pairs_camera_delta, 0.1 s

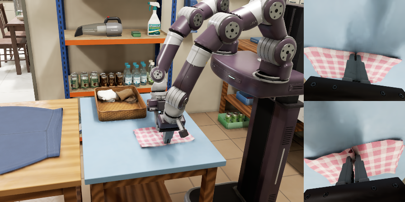R 36 113 1200, 5 100 7, 97 -7 24, 10. L 58 149 1118, -13 73 68, -97 6 -25, 3. Base. Camera 1398, 3 -92 -40

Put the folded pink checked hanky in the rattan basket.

R: position x=+0 y=+2 z=+1 rotation rx=+0.2 ry=-0.1 rz=+0.2 grip=-4 | L: position x=+0 y=+2 z=+1 rotation rx=+0.0 ry=+0.1 rz=-0.1 grip=+2 | base forward=+0 left=+0 turn_left=+0.0
